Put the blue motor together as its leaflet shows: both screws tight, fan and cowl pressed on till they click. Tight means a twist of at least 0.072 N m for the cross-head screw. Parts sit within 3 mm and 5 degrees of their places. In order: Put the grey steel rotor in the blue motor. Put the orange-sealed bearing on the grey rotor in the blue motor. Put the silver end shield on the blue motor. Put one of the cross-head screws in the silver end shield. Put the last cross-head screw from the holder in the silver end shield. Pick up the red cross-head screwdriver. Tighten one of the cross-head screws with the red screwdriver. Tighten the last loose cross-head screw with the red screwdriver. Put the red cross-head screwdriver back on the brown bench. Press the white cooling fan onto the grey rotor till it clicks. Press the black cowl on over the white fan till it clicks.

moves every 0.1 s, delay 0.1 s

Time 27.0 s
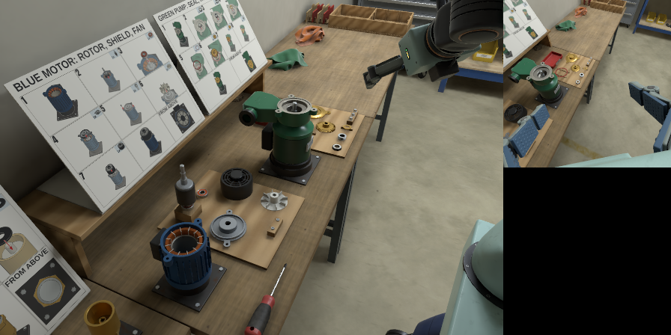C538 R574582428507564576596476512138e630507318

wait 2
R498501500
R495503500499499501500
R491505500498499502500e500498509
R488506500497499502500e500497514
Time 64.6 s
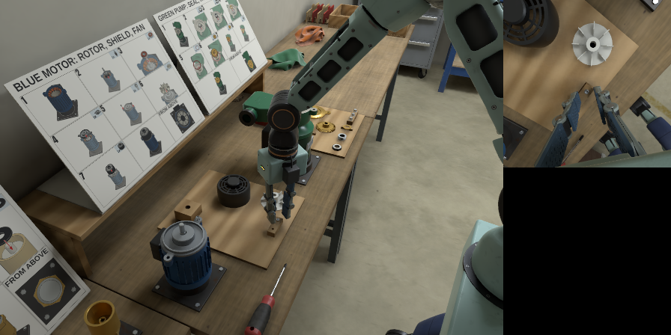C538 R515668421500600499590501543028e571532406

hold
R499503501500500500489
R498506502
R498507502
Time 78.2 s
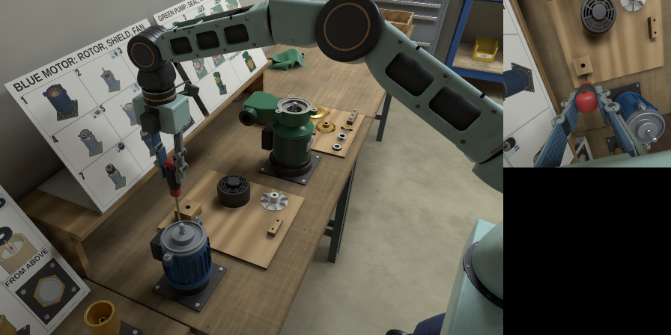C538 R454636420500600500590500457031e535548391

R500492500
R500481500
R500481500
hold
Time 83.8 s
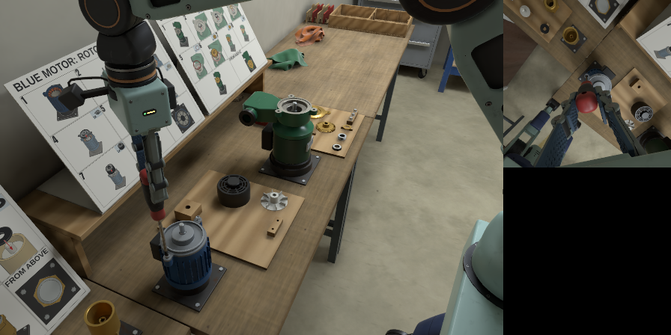C538 R459602369500600499456501590030e543518347

R500503500500536499500
R500503500501513499500
R500503500
hold
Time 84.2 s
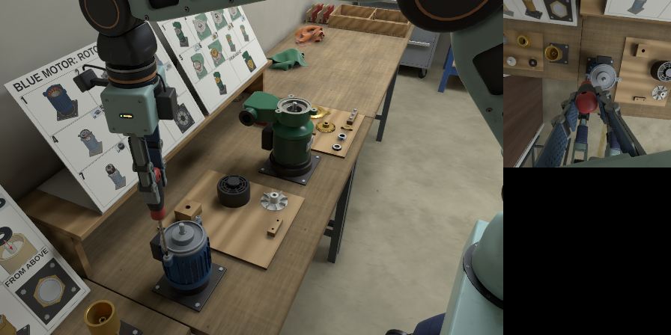C538 R459602369500600499508501600030e542518344

R500502501
R500497500
R499493499500496499500
R499492499501475500500
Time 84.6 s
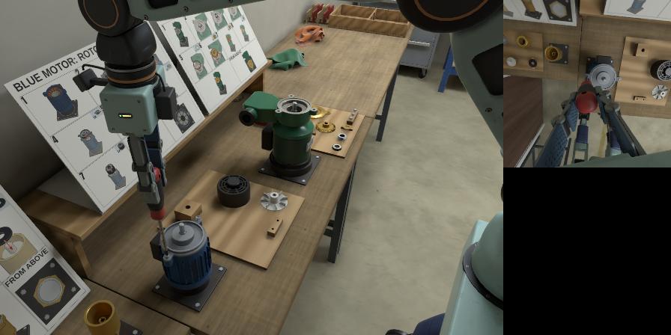C538 R459602369500600500508500600030e542518344

R500497499500453500500
R500499500500443500500
R499500501500441500500
R499500500500441500500
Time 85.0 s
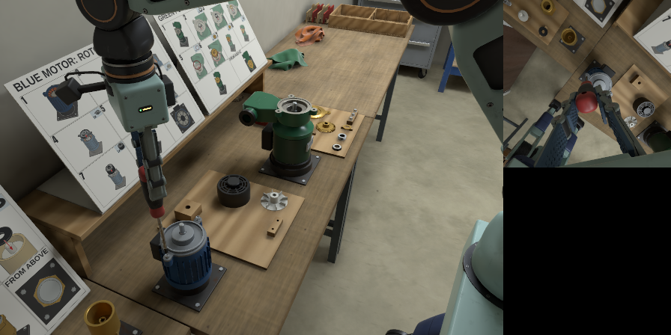C538 R459600369500600500434500575030e543517348

R499500500500441500500
R500499499500441500500
R500499499500440500500
R500500499501441500500
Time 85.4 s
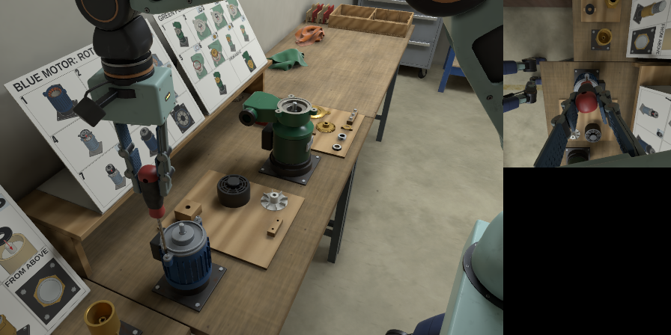C538 R459600369500600499400500494030e544517352

R500500500501441500500
R501500500500440499500
R501500500500440499500
R500500499500441500500
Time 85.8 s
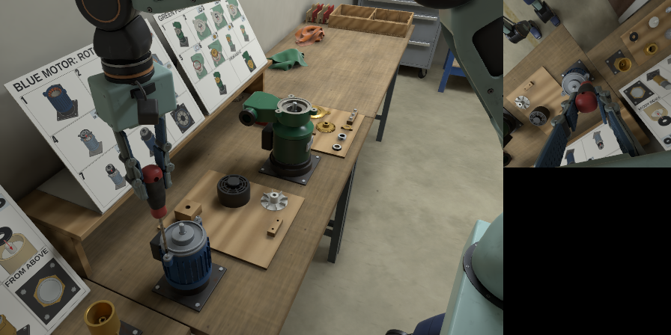C538 R459600369500600500442500418030e545517356

R500500499500441500500
R501500500500440500500
R501501501500440500500
R501501501501440500500
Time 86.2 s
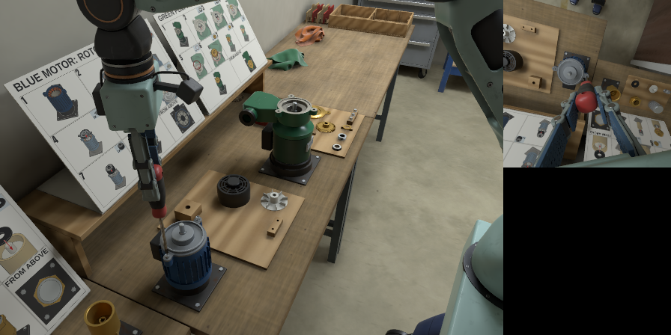C538 R459600368500600499517499401030e546518360

R501500500501441500500
R500500500500441500500
R500500501500440500500
R500500501500441500500
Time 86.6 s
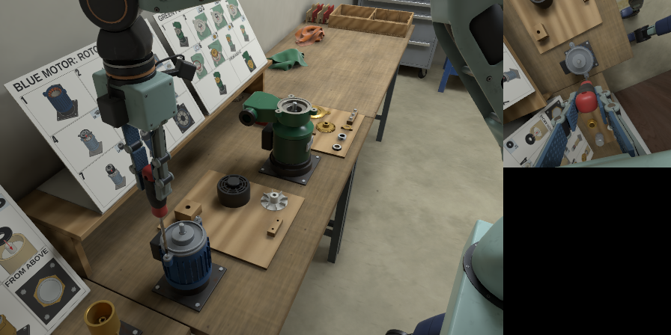C538 R459600369500600499593500462030e547519366

R501500500501441500500e501505515
R501500501501440500500
R500500501500441500500
R499500501500440500500
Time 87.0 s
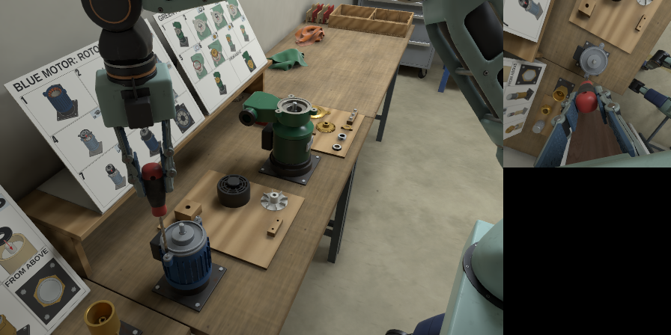C538 R460600369500600500592500538030e547520370

R499501501500440500500
R500500500500440500500
R500500500500445500500
R500500500501465500500
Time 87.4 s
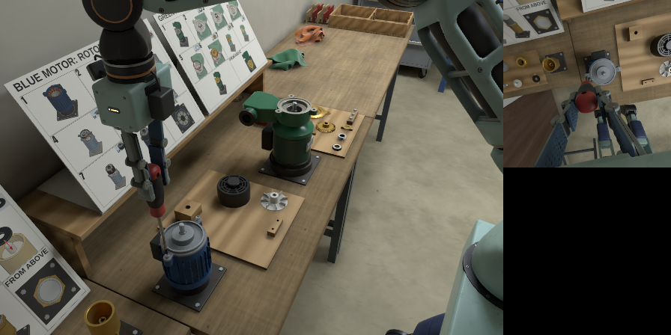C538 R459600369500600499518501598030e547524377

R500500500500488500500
R500500500
hold
hold
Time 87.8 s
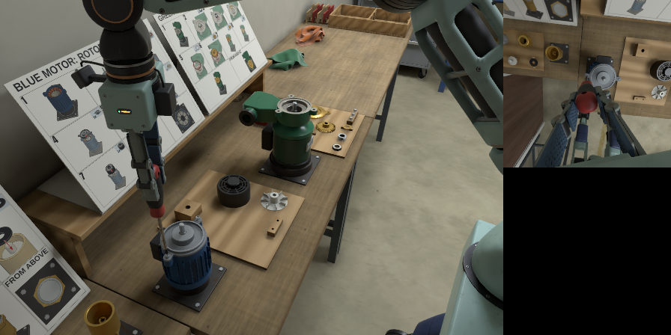C538 R459601369500600499507501600030e547525378

R500504500
R500508500500504500500
R500507500500525500500
R500505499500547500500
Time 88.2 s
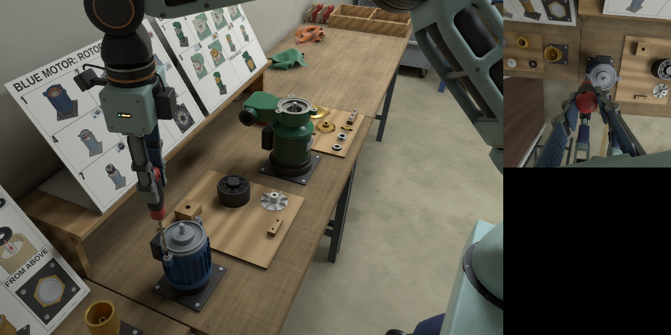C538 R459602369500600499515501599030e546525378

R500505499500557500500
R500505499500560500500
R500505499500561500500
R500505499500561499500
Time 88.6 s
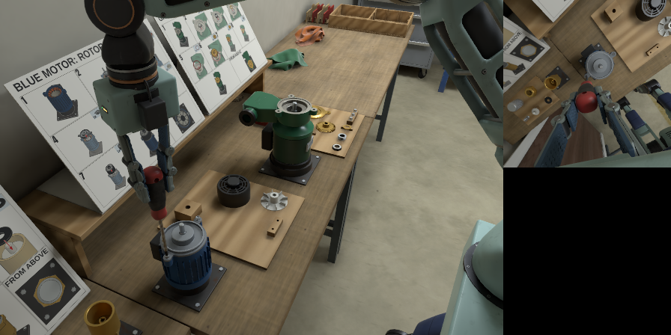C538 R460602369500600499584501554030e547522373

R500505499500560499500
R500505499500560500500
R500505499500560500500
R499505500499560499500
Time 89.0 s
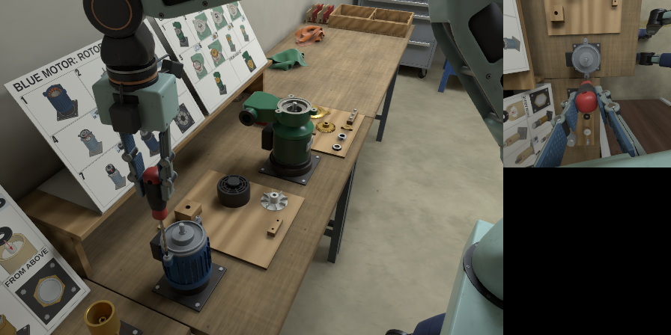C538 R460602369499600500595501468030e547519367

R499504500499560499500
R499504499500560499500
R500504499500561500500
R500504500500561500500
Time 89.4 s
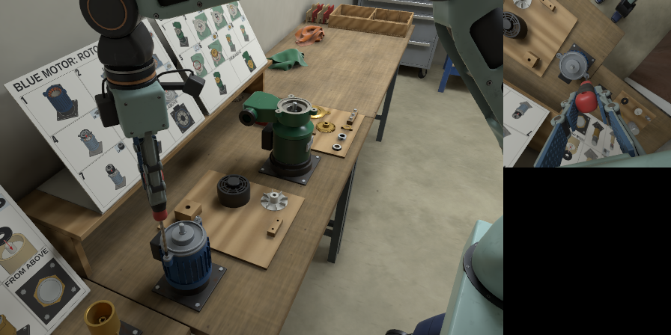C538 R459602368500600500524500403030e546518360

R499504500499561500500
R499504500499561499500
R499504500499560499500
R500504500499560500500
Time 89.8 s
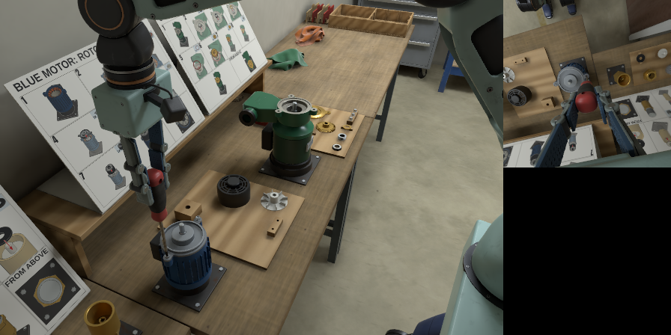C538 R459602369500600499438499421030e544518355

R500504499500560500500
R499504499500560500500
R499504500499561500500
R500504500499561500500
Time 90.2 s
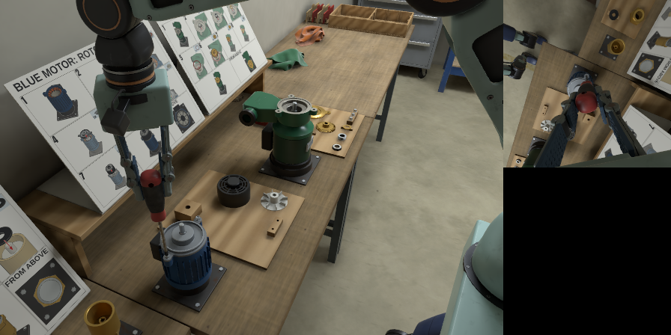C538 R459602369500600500401500488030e544518352

R500504500499560500500e498500493
R500504499500560500500
R500504500500561500500
R500504500499560500500
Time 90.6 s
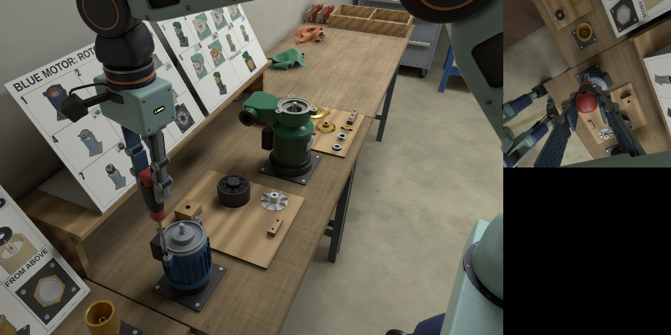C538 R459602369500600500437500578030e542518347

R500504500500561500500
R500504499500556500500
R500504499500535500500
hold
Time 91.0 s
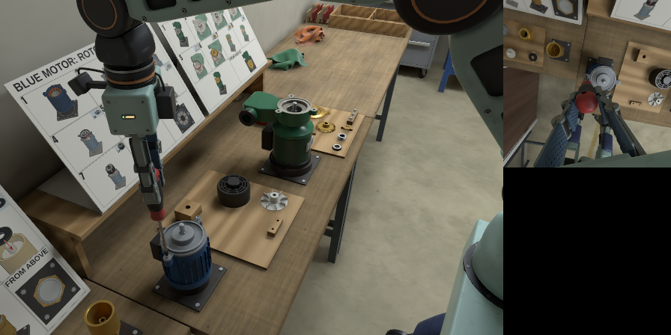C538 R459602369500600499507501600030e541518343

R500504500500502500500
hold
R500503499
R500498499
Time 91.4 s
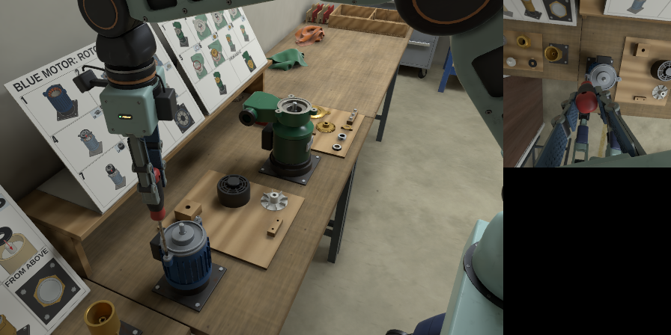C538 R459602369500600499509501600030e542518343

R500492499500496500500
R500492500500475500500
R500496500500453500500
R499500500500442499500
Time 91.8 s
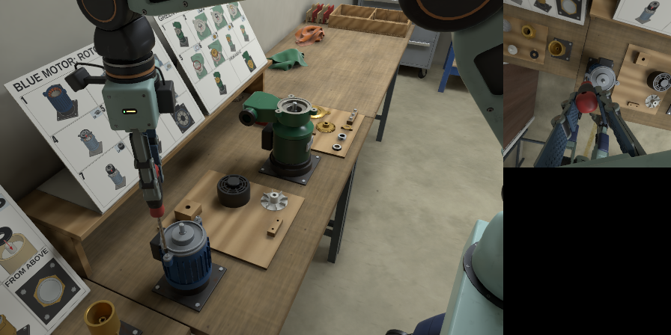C538 R459600369500600499472501596030e543517345

R499500500501441500500
R499500500500441500500
R500499499500441500500
R499500500500441500500
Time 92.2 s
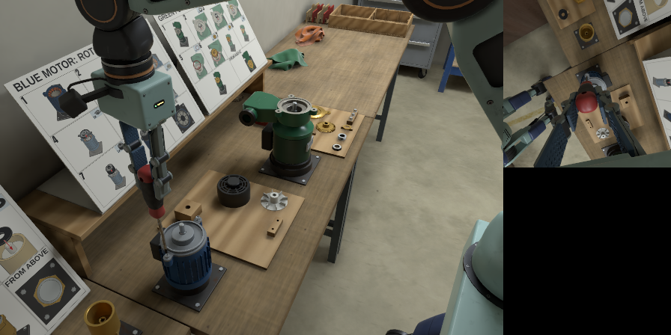C538 R459600369500600500412501548030e543517348

R500500500500441500500
R500500500500440500500
R500500499500440500500
R501500499501440500500
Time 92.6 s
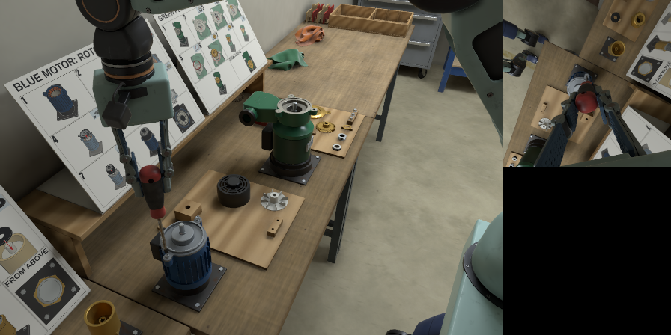C538 R459600369500600499412500452030e544517353

R501500499501440500500
R501500500500441500500
R501500501500441499500
R501500500501440499500
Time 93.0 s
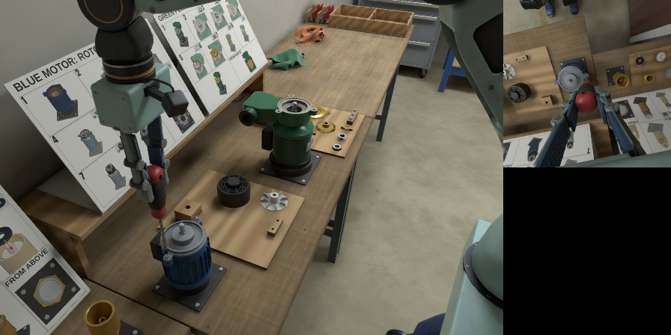C538 R459600368500600499472499404030e545517357

R500500500501441500500
R500500500500440500500
R501501501500440500500
R501501501500441500500
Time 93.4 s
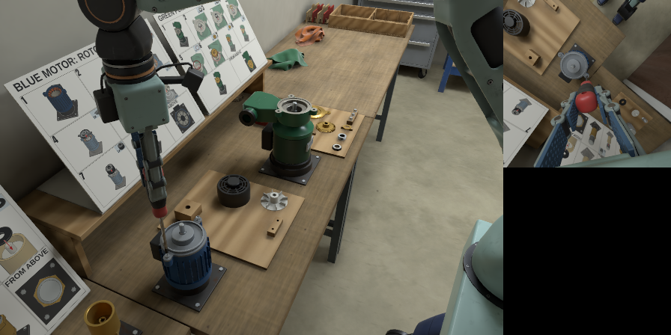C538 R459600369500600499558499418030e546518361

R501500500500440500500
R500499501501440500500e501505515
R500500501501441500500
R500500501500441500500
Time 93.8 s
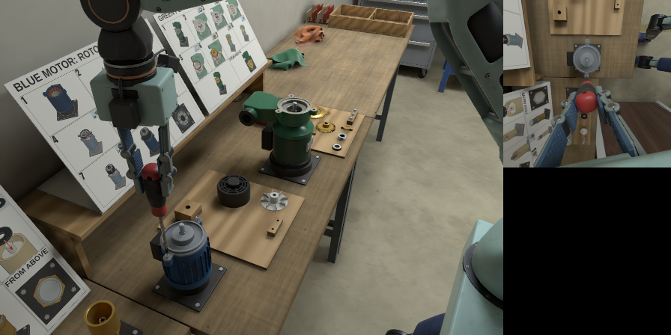C538 R460600369500600500600500495030e547519367

R500500501500440500500
R500500501500440500500
R499501501500440500500
R499500501501441500500
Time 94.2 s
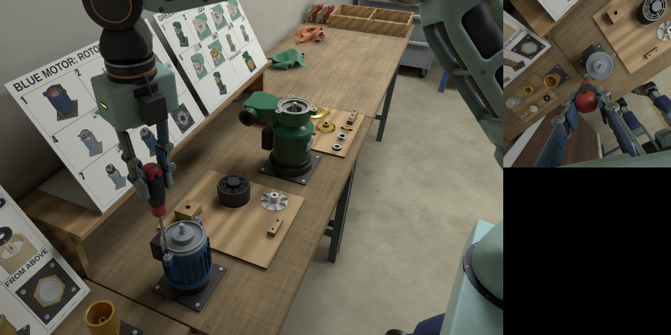C538 R460601369500600499566500575030e547521373

R500500500501445500500
R500500500500465500500
hold
hold
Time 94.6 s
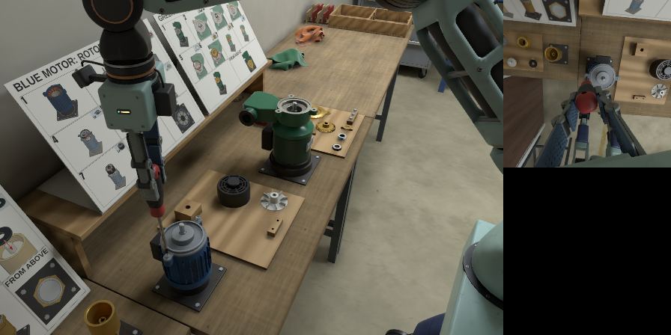C538 R459601370500600500508500600030e547524377

R500500500500500500500
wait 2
R500500499
R500502499
R500504499
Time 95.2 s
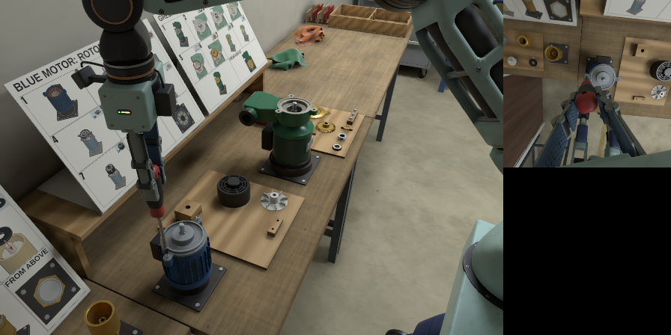C538 R459601369500600500507500600030e547524377

R500506500500504500500
R500505500500525500500
R501504499500547500500
R501505499500557500500
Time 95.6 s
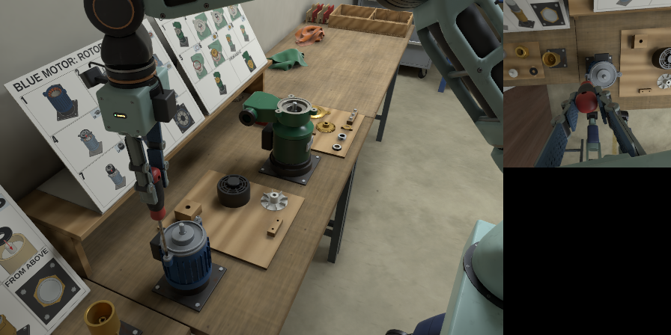C538 R459602369500600499542501591030e547523375

R501505499500559500500
R500505499499561499500
R500504499499560499500
R500504499500560499500
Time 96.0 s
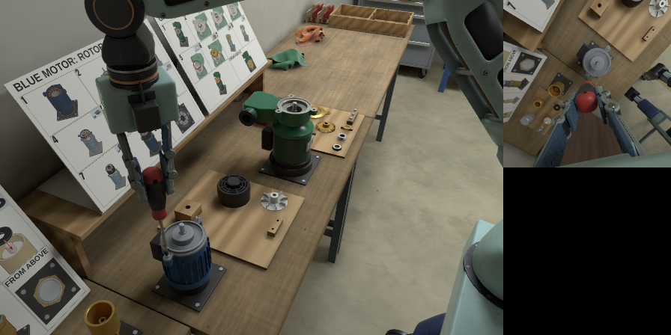C538 R460602369500600499597501524030e547520369

R500504499500560499500
R500504499500561499500
R500504499499560500500
R500504499499560500500
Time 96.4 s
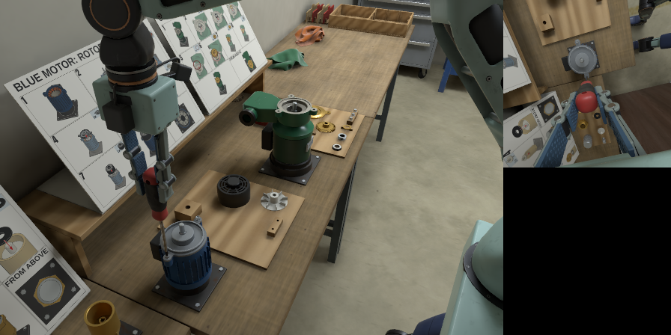C538 R460602369500600500585500448030e546519365

R499504499499561499500
R499504499499560499500
R499504499499560499500
R500504499499560500500
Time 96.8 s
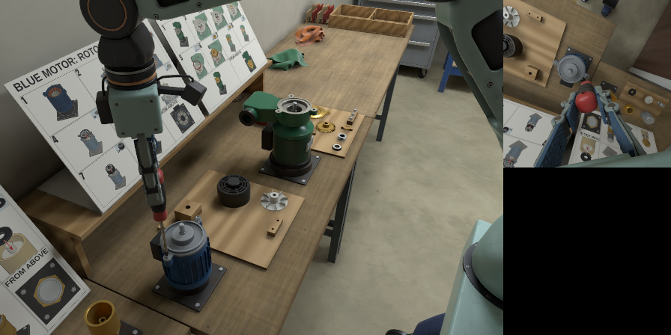C538 R459602368499600500501500400030e545518358

R499504499499560499500
R499504500499561499500
R500504500499560500500
R500504500499561500500
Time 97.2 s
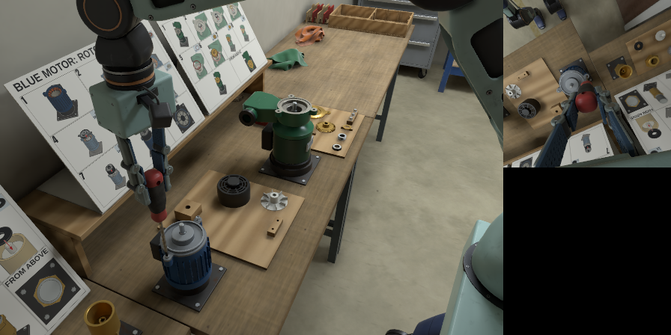C538 R459602369500600500430500429030e544518355

R500504499499561500500
R499504499499560499500
R500504499500560500500
R500504500499561500500
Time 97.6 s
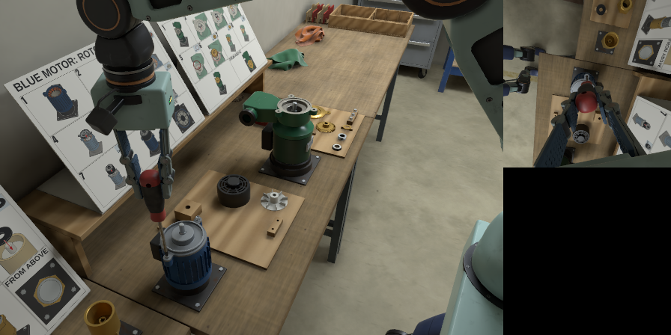C538 R459603369500600500400500510030e543518350

R501504500499561500500
R500504500499560500500
R500504499500560500500
R500504499500561500500e497501491
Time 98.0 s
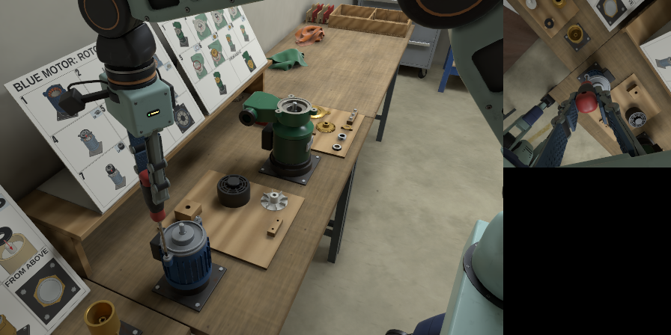C538 R459603369500600499446500584030e542518346

R501504499500556500500
R500504500499535500500
R500504500500513499500
hold
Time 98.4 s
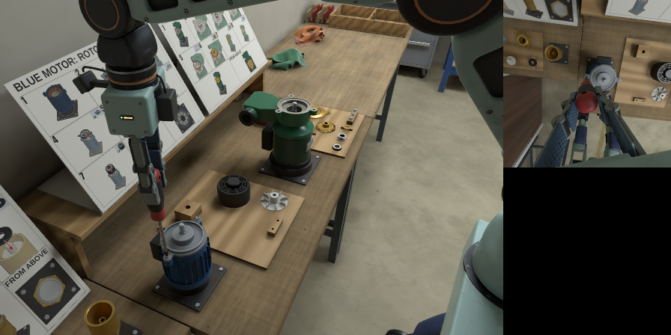C538 R459603369500600499508501600030e542518342

R500504500500500500500
hold
hold
R499498499
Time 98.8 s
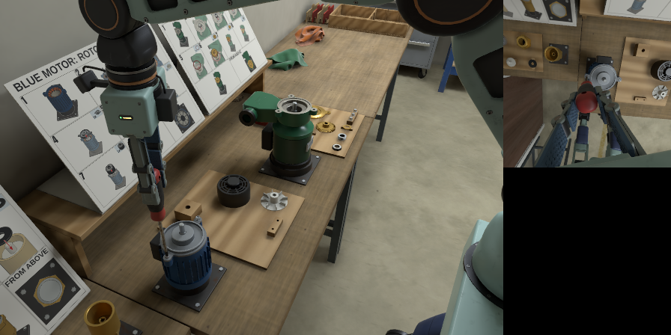C538 R459603369500600500509500600030e542518342

R499493499500496499500
R499492499500475500500
R500496500500453500500
R500499501500443500500
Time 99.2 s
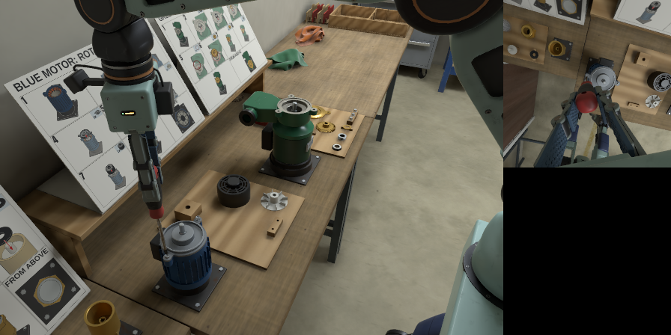C538 R459601369500600500483500599030e542518343

R500500500500441500500
R499500500500440500500
R500500500501440500500
R500500500501440500500
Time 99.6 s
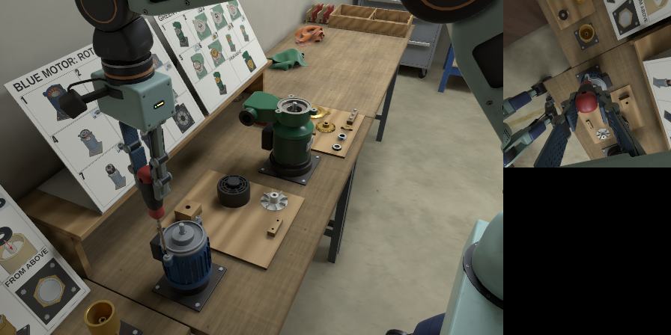C538 R459601369500600500413500549030e543517348

R500499499500440500500
R500499499500441499500
R500500499500441499500
R501501499500440500500
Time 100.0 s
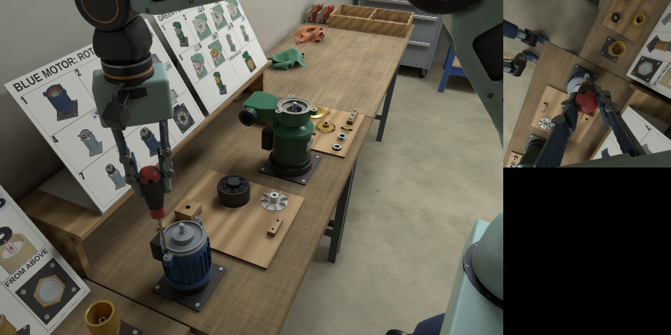C538 R459600368500600500407500462030e544517352

R501500501500440500500
R501499501501441500500
R500500500500441500500
R501501499500441500500
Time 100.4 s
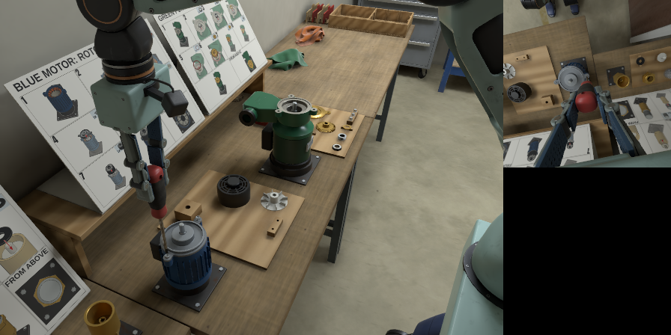C538 R459600368500600500472500404030e545517356

R501501500500440500500
R501500501501441500500
R500500501501440500500
R500500500500440499500
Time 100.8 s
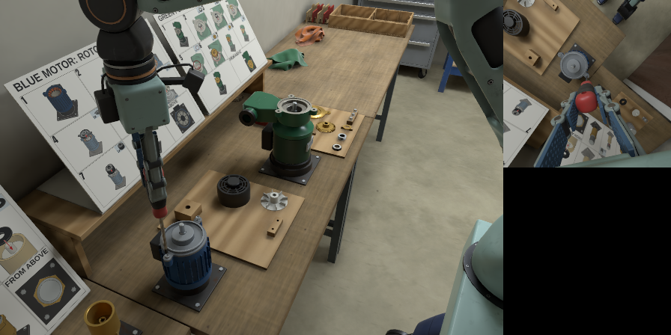C538 R459601369500600500558500418030e546518361

R500500501500441499500
R500500501501441500500
R501500501500441501500
R500500500500440500500
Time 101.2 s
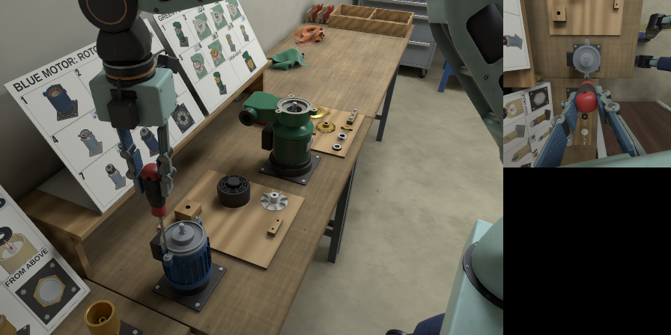C538 R459601369500600500600500494030e546519366

R499501501500440500500
R499500501500440500500
R500500500500441500500e500507516
R500500500501441500500
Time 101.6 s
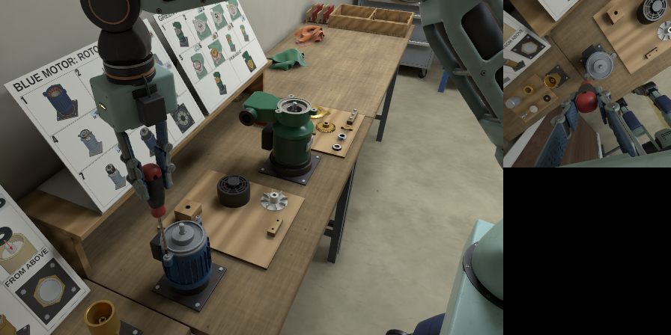C538 R459601369500600499566500575030e546521371

R500500500500445500500
R499500500500466500500
R499500501500487500500
hold
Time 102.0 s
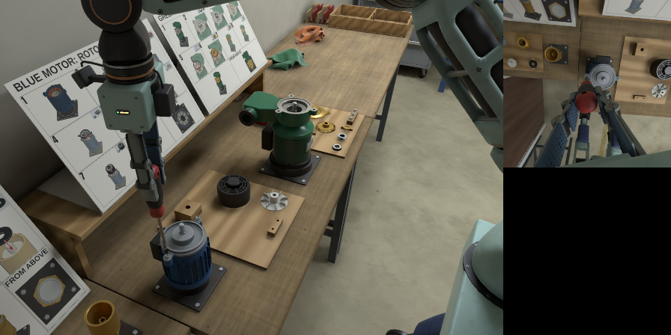C538 R459601369500600500508500600030e546524376

hold
R501504499
R501508499500504500500
R501507500500525500500
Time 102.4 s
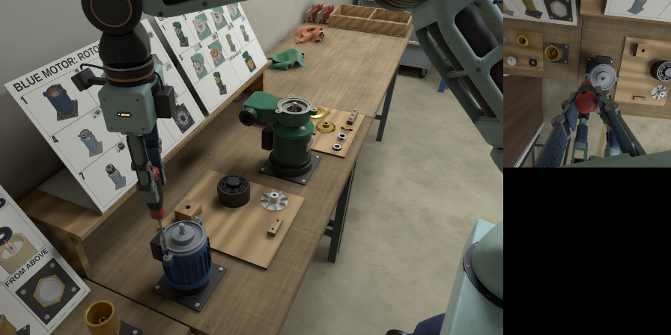C538 R459602369500600500510500600031e546524377

R501505500500547500500
R500505500500558500500
R500505500500560500500
R500505500500560500500
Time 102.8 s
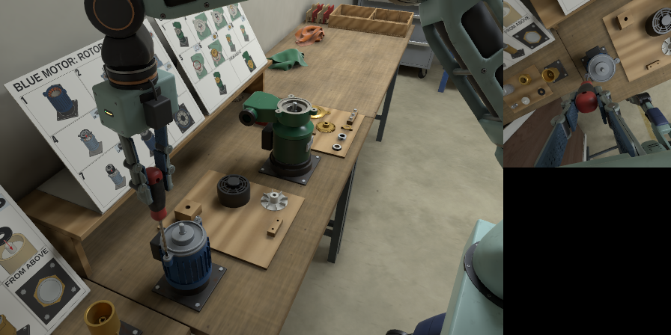C538 R460602369500600499570501572030e547522373

R500505500500560500500
R500505500500561499500
R500504500500561499500
R500504500500561499500
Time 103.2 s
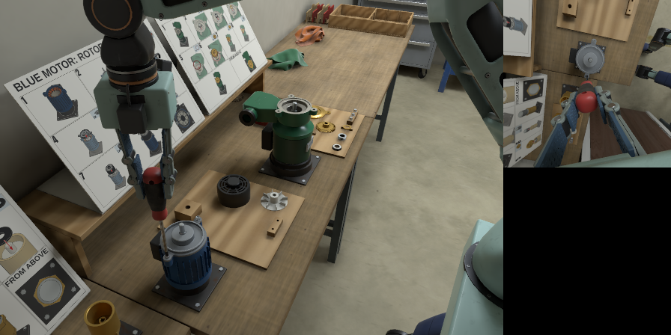C538 R460603369500600499600500490030e546519367

R500504499500560499500
R500504499500560499500
R500504499500560499500
R500504500500560499500
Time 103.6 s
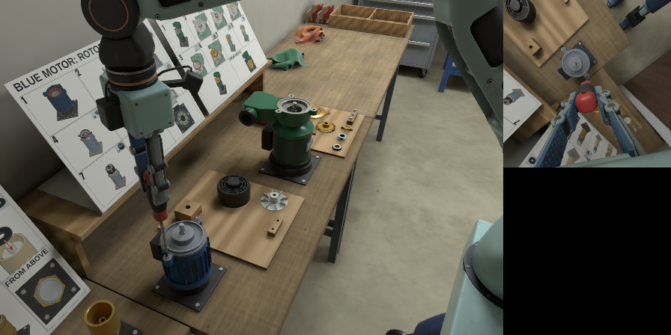C538 R459603368499600500554500416030e546518362

R500504500499560499500
R500504500499561500500
R500504499500560499500
R500504499499560499500
